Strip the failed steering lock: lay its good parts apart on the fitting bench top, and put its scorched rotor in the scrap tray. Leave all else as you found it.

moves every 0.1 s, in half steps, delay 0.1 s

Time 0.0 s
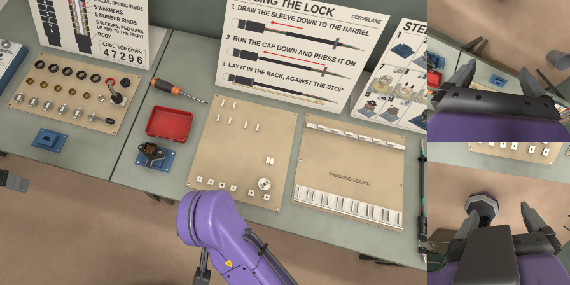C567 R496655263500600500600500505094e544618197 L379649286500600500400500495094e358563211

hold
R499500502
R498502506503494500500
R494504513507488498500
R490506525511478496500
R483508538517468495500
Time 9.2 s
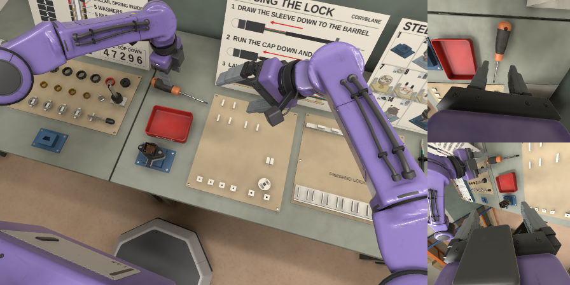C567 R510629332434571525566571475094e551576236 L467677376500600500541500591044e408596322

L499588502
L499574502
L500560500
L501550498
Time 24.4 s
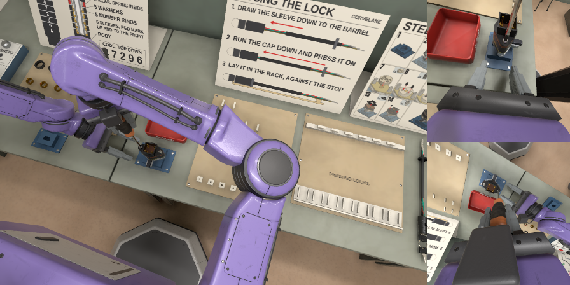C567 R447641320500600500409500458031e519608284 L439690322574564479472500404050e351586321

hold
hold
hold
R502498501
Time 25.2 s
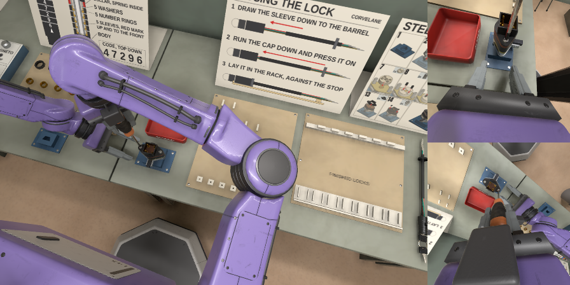C567 R447640320500600500408500460030e519609284 L439690322574564479472500404050e351586320

R501498498500644500500
R501498498500648500500e505430481
R500498500502648501500
R500498500502650501500e497432478
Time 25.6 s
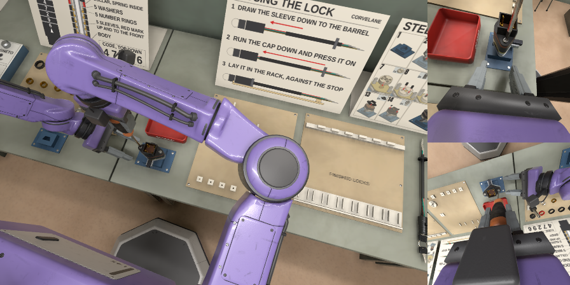C567 R447640320501600500410501543030e520597281 L439690322574564479472500404050e351586321

R500498500500650500500
R501498498500650500500e487434474
R500498500500650500500
R500498500500648500500e480436471
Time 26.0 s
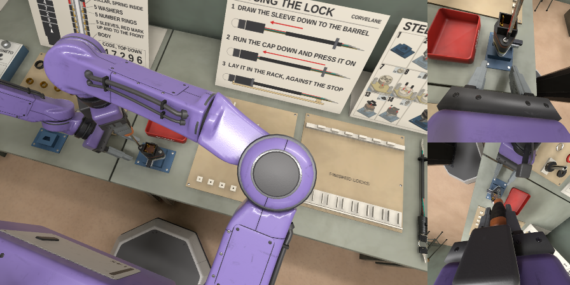C567 R447640320501600500478500598030e519585277 L439690322574564479472500404050e351586321

R500498500500648500500
R500498500500648500500e472440470
R500500500500650500500
R500498500500650500500e463444466
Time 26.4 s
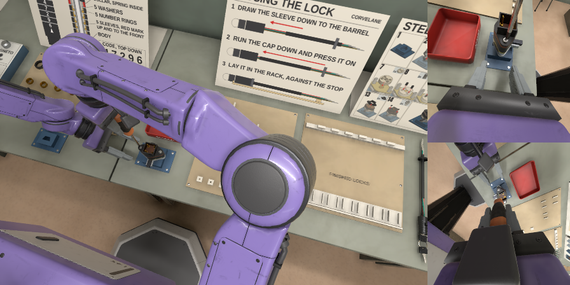C567 R446640320500600500571500571031e513571271 L439690322574564479472500404050e351586321

R500498500500650500500
R500498500502648501500e454448461
R500498500502648501500
R501500498500648500500e446454459
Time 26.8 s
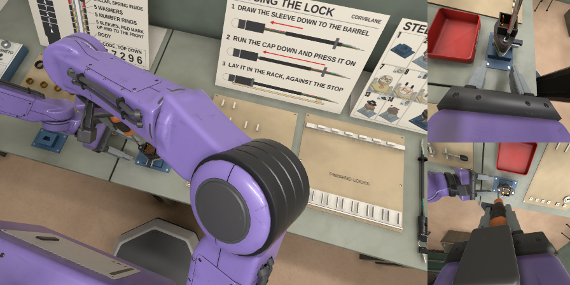C567 R446640320500600500600500500031e507564266 L439690322574564479472500404050e351586321

R500498500500650500500
R500498500500650500500e436464462
R500500500500642500500
R500506500500600500500
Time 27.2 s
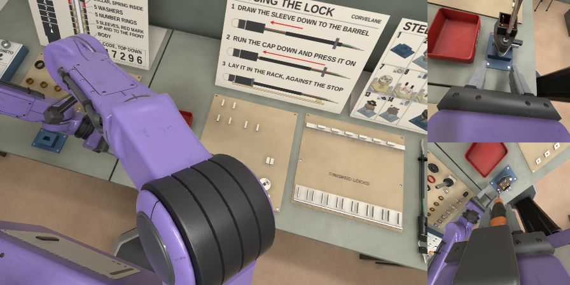C567 R446640320500600500562500422030e496556259 L439690322574564479472500404050e351586321

R500512500501542498500
R502510501501466498500
R503510500500404500500e548520530
R503508500500366500500e567532541
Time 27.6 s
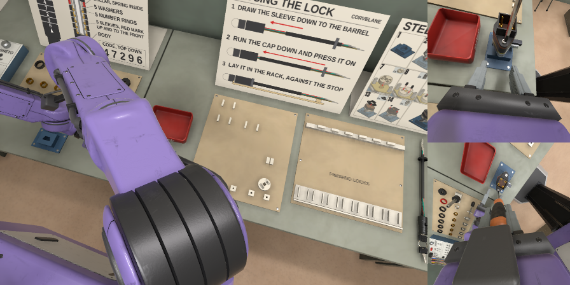C567 R446641320500600501547501412031e491554256 L439689322574564479472501404050e351586321

R503508500500352500500e572542545
R503508500498348499500e566548545
R503506500498348499500e561552546
R503506500498348499500
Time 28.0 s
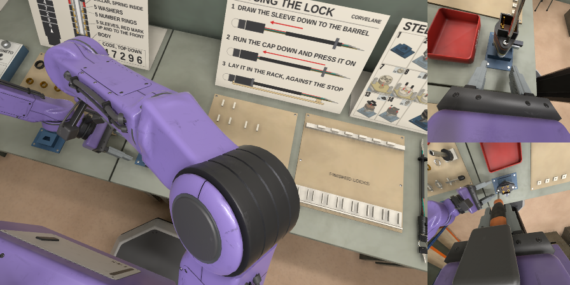C567 R446641320499600501597501478030e503560262 L439690322574564479472500404050e351586321

R503506500498348499500e550560543
R503508500498346499500
R503508500498346499500e539566541
R503508500498346499500e536568539
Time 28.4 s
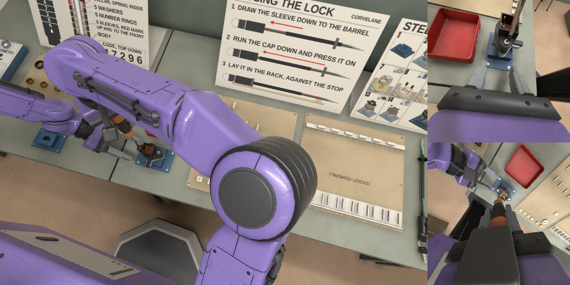C567 R446641320499600500578500562030e512569269 L439690322574564479472500404050e351586321

R503508500500348497500e531570538
R502508501500348497500e525572536
R502508501500348497500e521572532
R503508502498348499500e516574531
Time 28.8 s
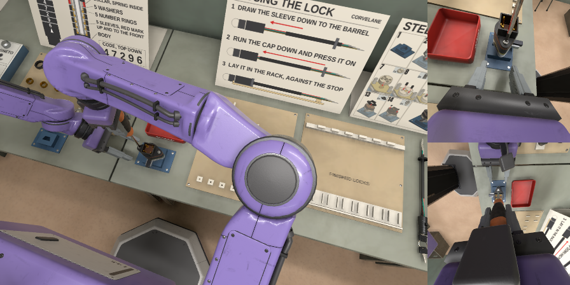C567 R446641320500600501489499599030e518583276 L439690322574564479472500404050e351586321

R504508501498348499500e513574528
R504508501498346499500e510574526
R503508500498346499500e506578525
R502508501498348499500e504576521
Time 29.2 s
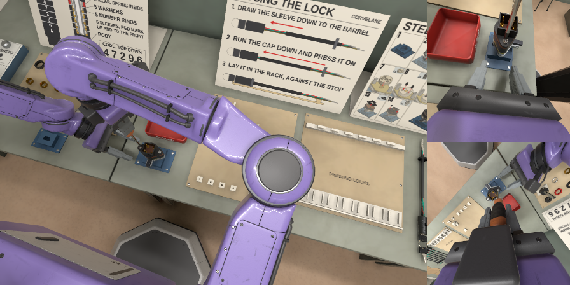C567 R446641320500600501422499562030e520591279 L439690322574564479472500404050e351586321

R502508501498348499500e497576520
R502508501498348499500e493578518
R503508502498356499500e490572515
R503508502498398499500
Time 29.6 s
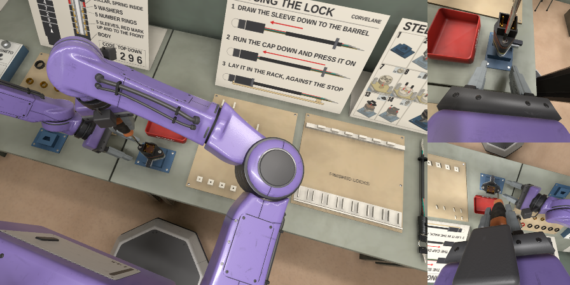C567 R446641320500600501403500478030e520604283 L439690322574564479472500404050e351586321

R503508502498446499500
hold
hold
hold
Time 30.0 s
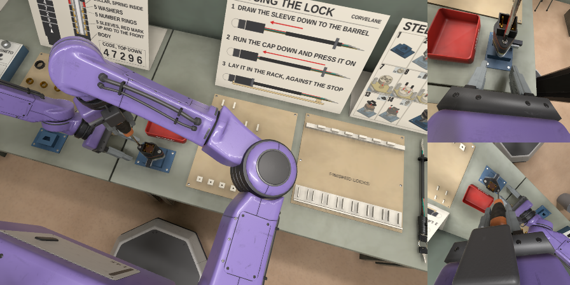C567 R446641320500600501415500447030e519609284 L439689322574564479472500404050e351586321

R503494500500510500500
R501482498500526500500
R501478496500562500500
R499482494500596500500e507444488
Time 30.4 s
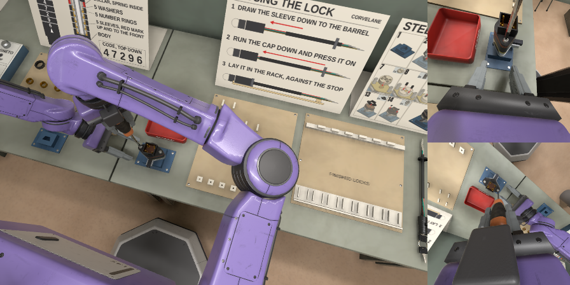C567 R446639319500600500408500460030e519605283 L439690322574564479472500404050e351586321

R499488492500622500500e504438485
R497492490500632500500e505436481
R497494490500638500500e503430477
R497494490500640500500e500428474
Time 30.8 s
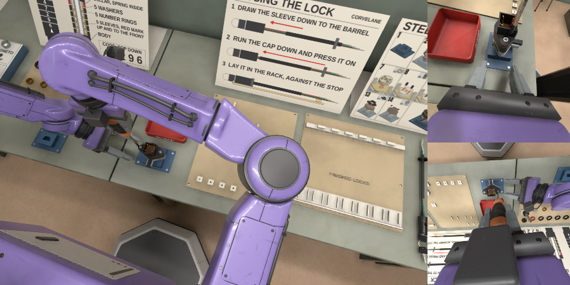C567 R446637318500600500403500524030e520597281 L439690322574564479472500404050e351586321

R497494490500640500500e497428472
R497492488500640500500e492428468
R497494488500640500500e488430467
R499494489500640500500e485430465
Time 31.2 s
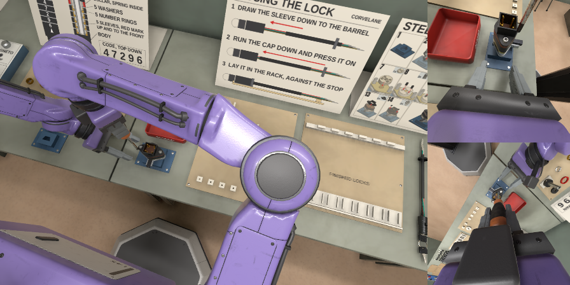C567 R445637316501600500454500589030e519585277 L439690322574564479472500404050e351586321

R497494490500640500500e480432464
R497494490500638500500e476432460
R497494490500632500500e473438460
R497494490500624500500e471444462
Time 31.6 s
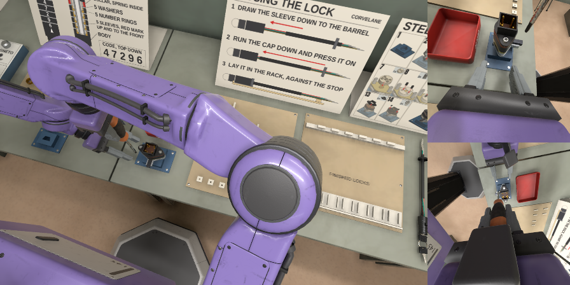C567 R445636314500600500535500594030e516573271 L439690322574564479472500404050e351586321

R498494493500600500500
R499496494500574500500
R500496497500542500500
hold
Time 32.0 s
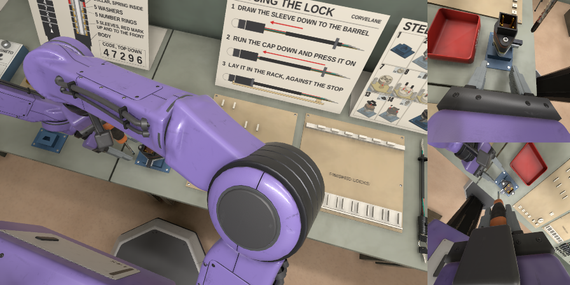C567 R445635313500600499580500560030e511564265 L439690322574564479472500404050e351586321

hold
hold
hold
R500500500500528500500
R498500499500558500500e482480483
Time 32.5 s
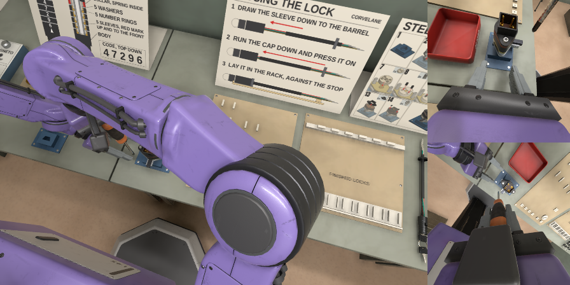C567 R445635313500600499583500556030e510563264 L439690322574564479472500404050e351586321

R498500499500590500500
R500500497500606500500
R501500498502616501500e457462461
R500498500502618501500
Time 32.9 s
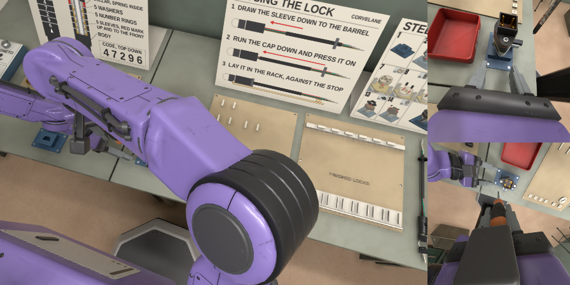C567 R444635313500600499599500514030e505558260 L439690322574564479472500404050e351586321

R500498500500620500500
R500498500500616500500e447472463
R500500500500604500500
R500500500500586500500e471488479
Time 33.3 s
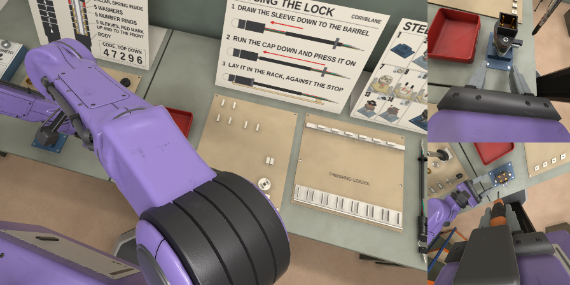C567 R444635313499600500579500439030e495552252 L439690322574564479472500404050e351586321

R502500501500556500500
hold
hold
hold
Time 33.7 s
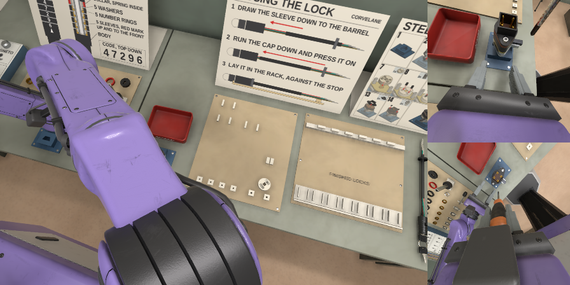C567 R444635313499600500557500418030e492551250 L439690322574564479472500404050e351586321

hold
R506510518501500498500
R514522534501500496500
R516528541
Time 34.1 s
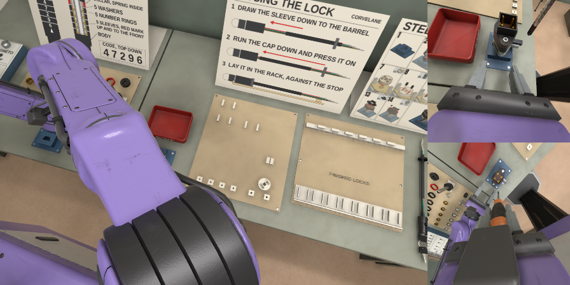C567 R445636314500600500556500417030e492551251 L439689322574564479472500404050e351586321

R512528533500500497500
R506524518e499512520
R502520507501492498500e505510517
R502514501501452498500e525512520
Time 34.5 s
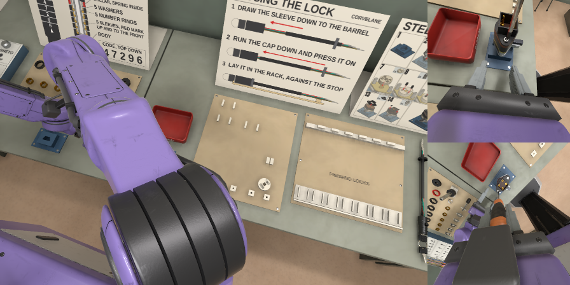C567 R447641320502600500556499417030e491554255 L439690322574564479472500404050e351586321

R500508500500406500500e546520526
R502506501500372500500e559528535
R502506501498360499500
R502506501498356499500e566544540
